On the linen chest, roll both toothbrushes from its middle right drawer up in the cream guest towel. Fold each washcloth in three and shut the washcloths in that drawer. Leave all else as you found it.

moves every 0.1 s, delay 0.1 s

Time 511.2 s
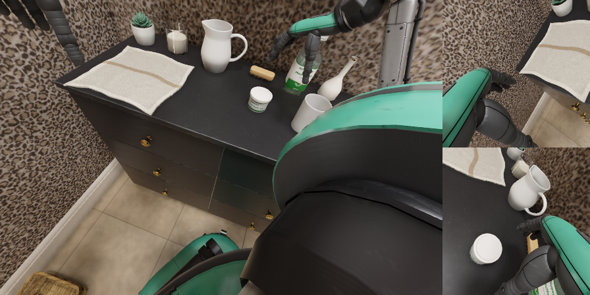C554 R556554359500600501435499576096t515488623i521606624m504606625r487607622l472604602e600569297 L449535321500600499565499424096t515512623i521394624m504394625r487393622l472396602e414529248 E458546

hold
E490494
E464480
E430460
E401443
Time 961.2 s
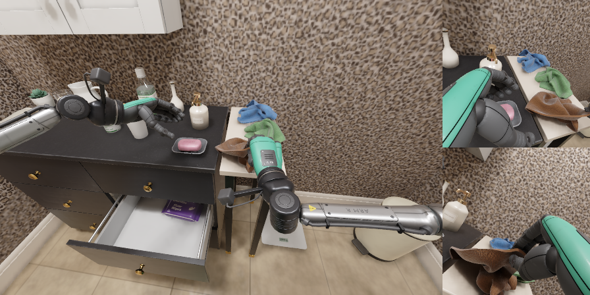C541 R520577344490564576505424565000t513543622i517557626m503554624r488550622l473552610e607552269 L468566355577564495486509401074t515498624i521409625m504409625r488408622l473408608e380548263 E508532

R510463506489502501500
R511463507489502501500
R512463507490502500500e505474498
R512463507490502500500e504474498
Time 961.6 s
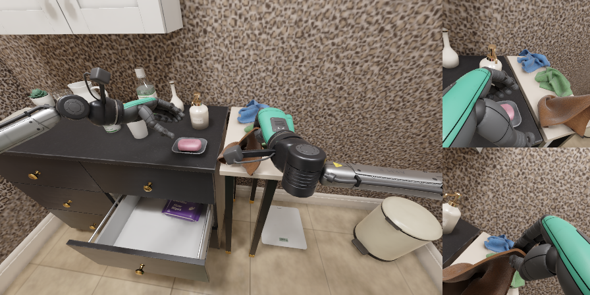C541 R524563346491575565507435576000t513543622i517557626m503554624r488550622l473551610e610542268 L469566354577564495486509401074t515498624i521409625m504409625r488408622l473408608e380548263 E508532

R512463507490502501500e502476498
R512464506489502501500e500478499
R511463505490502501500e499478500
R510463504490502500500
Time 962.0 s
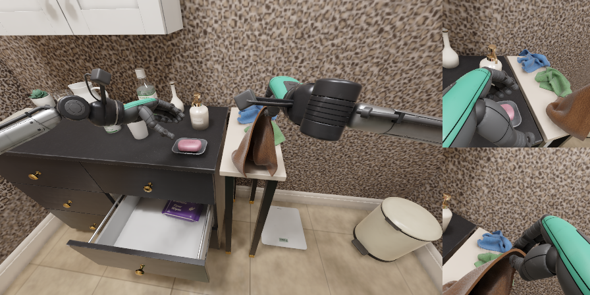C541 R529549348492584554509447584000t513543622i517557625m503554624r488550622l473551610e611533268 L469566355577564495486509401074t515498624i521409625m504409625r488408622l473408608e380548263 E508532

R510463504490502500500
R511463504490502500500
R510466504491502500500
R509470503492502500500
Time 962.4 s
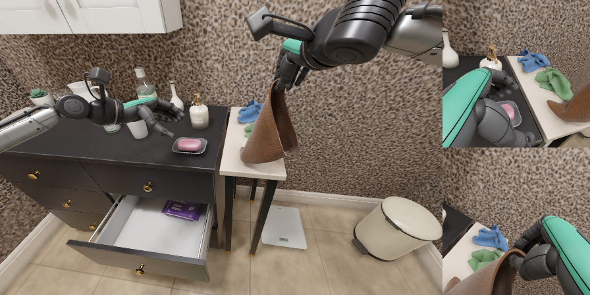C541 R534533349493591541511460591000t513543622i517556625m503554625r488550622l473551610e609524269 L468566354577564495486509401074t515498624i521409625m504409625r488408622l473408608e380547263 E508532

R507476502494502500500
R505482501496501500500e495487501
R503490501
hold
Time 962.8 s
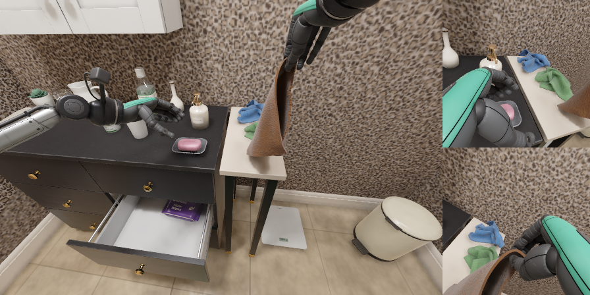C541 R537523350494594532513469594000t513543622i517556625m503554625r488550622l473551610e606518270 L468566354577564495486509401074t515498624i521409625m504409625r488408622l473408608e380547263 E508532

hold
hold
hold
hold
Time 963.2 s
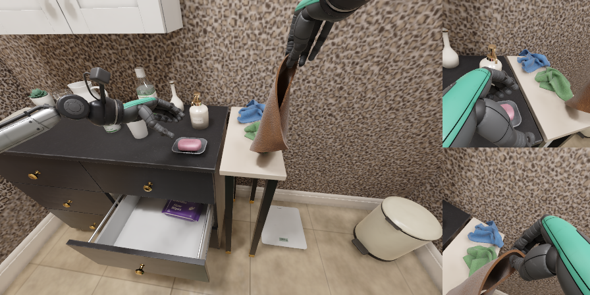C541 R537523350494594532513469594000t513543622i517556625m503554625r488550622l473551610e606518270 L468566354577564495486509401074t515498624i521409625m504409625r488408622l473408608e380547263 E508532

R501500499
R501500499499500500500
hold
hold
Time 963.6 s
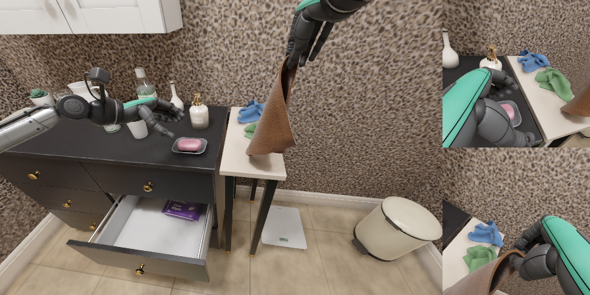C541 R537523350494595532513469594000t513543622i517556625m503554625r488550622l473551610e606518270 L468566354577564495486509401074t515498624i521409625m504409625r488408622l473408608e380547263 E508532

hold
hold
hold
hold
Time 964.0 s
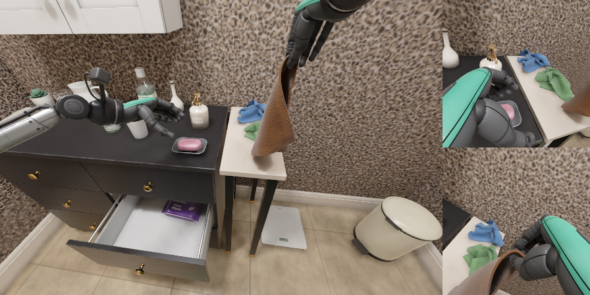C541 R537523350494595531513470594000t513543622i517556625m503554625r488550622l473551610e606518270 L468566354577564495486509401074t515498624i521409625m504409625r488408622l473408608e380547263 E508532

hold
hold
hold
hold
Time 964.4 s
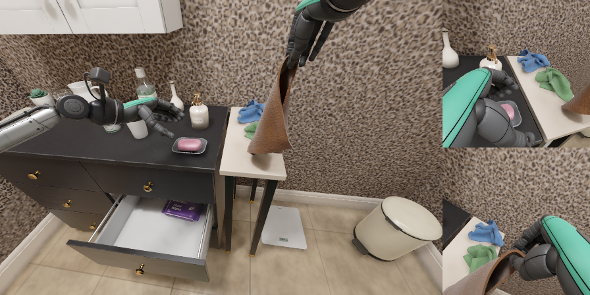C541 R537523350494595531513469594000t513543622i517556625m503554625r488550622l473551610e606518270 L468566354577564495486509401074t515498624i521409625m504409625r488408622l473408608e380547263 E508532

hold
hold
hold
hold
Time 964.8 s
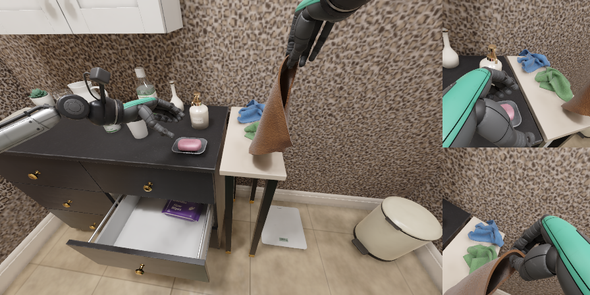C541 R537523350494595531513469594000t513543622i517556625m503554625r488550622l473551610e606518270 L468566354577564495486509401074t515498624i521409625m504409625r488408622l473408608e380547263 E508532

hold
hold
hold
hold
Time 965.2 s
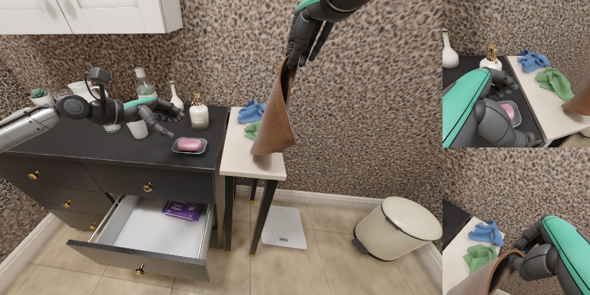C541 R537523350494595531513469594000t513543622i517556625m503554625r488550622l473551610e606518270 L468566354577564495486509401074t515498624i521409625m504409625r488408622l473408608e380547263 E508532

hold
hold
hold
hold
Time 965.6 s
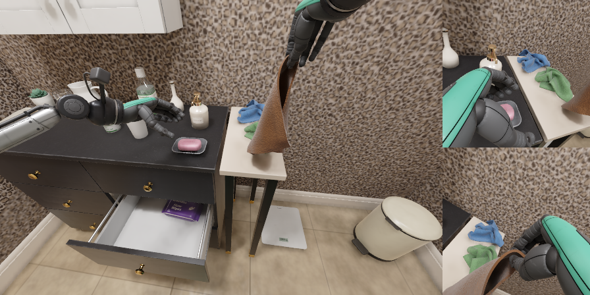C541 R537523350494595531513470594000t513543622i517556625m503554625r488550622l473551610e606518270 L468566354577564495486509401074t515498624i521409625m504409625r488408622l473408608e380547263 E508532

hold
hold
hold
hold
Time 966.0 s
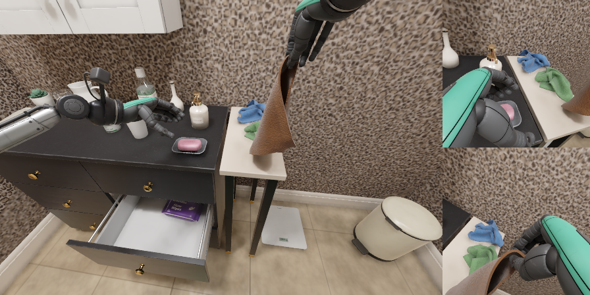C541 R537523350494595531513469594000t513543622i517556625m503554625r488550622l473551610e606518270 L468566354577564495486509401074t515498624i521409625m504409625r488408622l473408608e380547263 E508532

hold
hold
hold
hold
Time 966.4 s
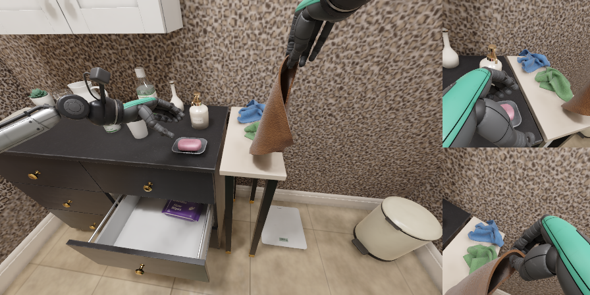C541 R537523350494595531513469594000t513543622i517556625m503554625r488550622l473551610e606518270 L468566354577564495486509401074t515498624i521409625m504409625r488408622l473408608e380547263 E508532

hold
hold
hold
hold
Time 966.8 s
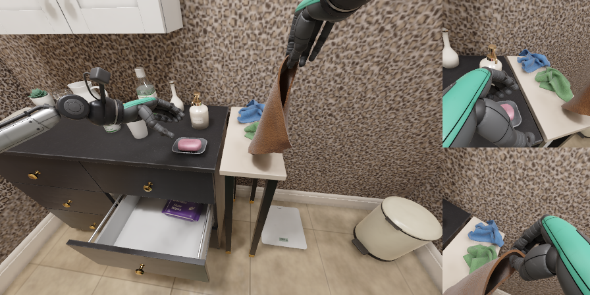C541 R537523350494595531513469594000t513543622i517556625m503554625r488550622l473551610e606518270 L468566354577564495486509401074t515498624i521409625m504409625r488408622l473408608e380547263 E508532

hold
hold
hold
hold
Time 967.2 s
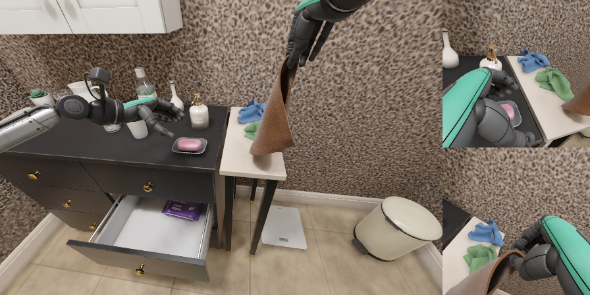C541 R537523350494595531513469594000t513543622i517556625m503554625r488550622l473551610e606518270 L468566354577564495486509401074t515498624i521409625m504409625r488408622l473408608e380547263 E508532

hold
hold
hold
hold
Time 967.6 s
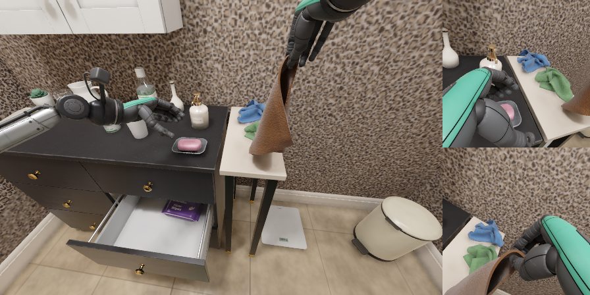C541 R537523350494595531513470594000t513543622i517556625m503554625r488550622l473551610e606518270 L468566354577564495486509401074t515498624i521409625m504409625r488408622l473408608e380547263 E508532

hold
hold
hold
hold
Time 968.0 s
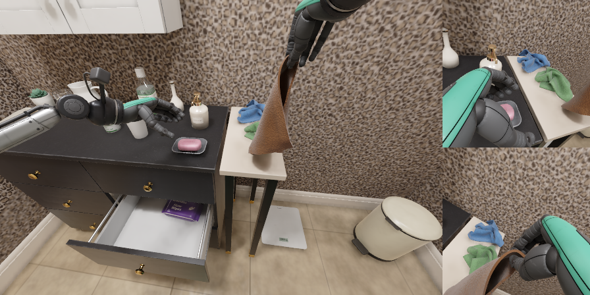C541 R537523350494595531513469594000t513543622i517556625m503554625r488550622l473551610e606518270 L468566354577564495486509401074t515498624i521409625m504409625r488408622l473408608e380547263 E508532

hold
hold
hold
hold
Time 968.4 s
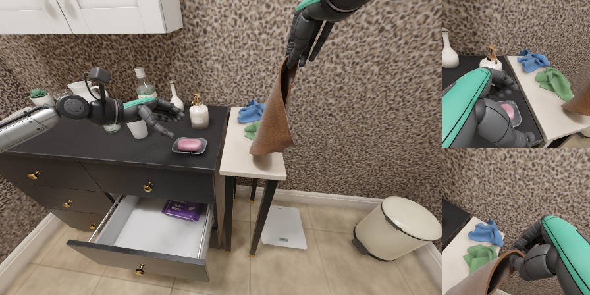C541 R537523350494595531513470594000t513543622i517556625m503554625r488550622l473551610e606518270 L468566354577564495486509401074t515498624i521409625m504409625r488408622l473408608e380547263 E508532

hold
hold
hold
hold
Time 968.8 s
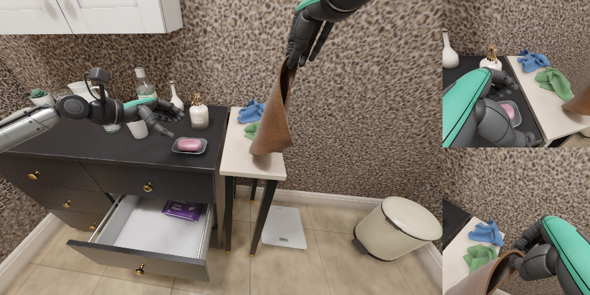C541 R537523350494595531513470594000t513543622i517556625m503554625r488550622l473551610e606518270 L468566354577564495486509401074t515498624i521409625m504409625r488408622l473408608e380547263 E508532

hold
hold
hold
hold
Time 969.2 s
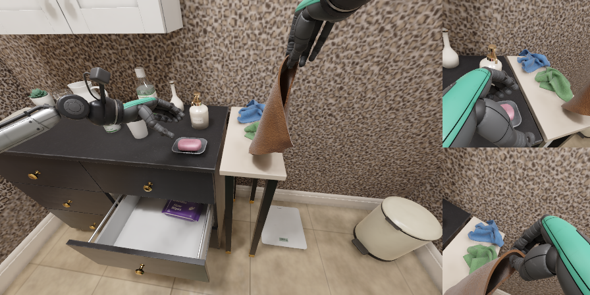C541 R537523350494595531513469594000t513543622i517556625m503554625r488550622l473551610e606518270 L468566354577564495486509401074t515498624i521409625m504409625r488408622l473408608e380547263 E508532

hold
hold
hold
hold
R500499500500502500500 L504500498500498499500t500499500i500501500m500501500r500501500l499500500
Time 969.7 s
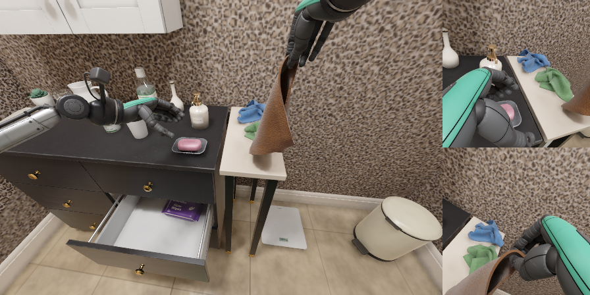C541 R537523350494595531513469594000t513543622i517556625m503554625r488550622l473551610e606518270 L468566354577564495486509401074t515498624i521409625m504409625r488408622l473408608e380547263 E508532

R500498501500505500500 L509499497499495498500t500498500m500501500r500502500l500501500
R501498501500509501500 L516499494499492496500i500502500m500502500
R501498502499511501500 L521499493499489495500t500498500i500502500m500502500r500502500l499500500
R502498503499514501500 L525499490498487494500t500495500i500503500l499498500
